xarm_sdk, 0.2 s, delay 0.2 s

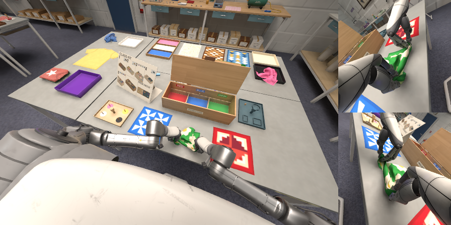R 391 -65 32, 0 0 -100, 71 70 0, 0, tips 17 41 136, 24 55 136, 7 54 137, -12 51 131. L 400 94 32, 0 0 -100, -64 77 0, 2, tips 17 -42 134, 26 -59 136, 8 -63 137, -11 -59 131. Base. Head 20 54. Camera 122 25 744, 54 20 -82, 34 -94 0
right.set_servo_cartesian([391.2, -65.2, 31.8, 179.9, -0.2, 134.5])
right.set_gripper_position(0)
right.move_thumb(16.8, 40.7, 135.7)
right.move_index(24.4, 54.6, 135.7)
right.move_middle(7.2, 54.5, 136.9)
right.move_ring(-11.6, 51.4, 131.4)
left.set_servo_cartesian([399.7, 93.7, 32.1, -179.9, 0.0, -140.4])
left.set_gripper_position(17)
left.move_thumb(17.2, -42.4, 134.1)
left.move_index(25.5, -58.9, 136.2)
left.move_middle(7.5, -62.5, 136.8)
left.move_ring(-11.0, -59.3, 131.4)
base.move(0.0, 0.0, 0.0)
head.move(20.1, 54.5)

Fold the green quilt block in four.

right.set_servo_cartesian([390.9, -65.6, 30.8, 180.0, -0.1, 134.7])
right.move_thumb(19.8, 64.2, 126.9)
right.move_index(21.8, 42.8, 130.8)
right.move_middle(5.8, 45.9, 132.7)
right.move_ring(-11.6, 51.7, 131.4)
left.set_servo_cartesian([399.9, 94.7, 31.6, -180.1, 0.1, -140.3])
left.set_gripper_position(330)
left.move_thumb(13.8, -22.8, 134.2)
left.move_index(25.0, -78.6, 135.6)
left.move_middle(6.5, -79.5, 134.8)
left.move_ring(-11.0, -79.3, 131.4)
base.move(-0.2, 0.2, 0.0)
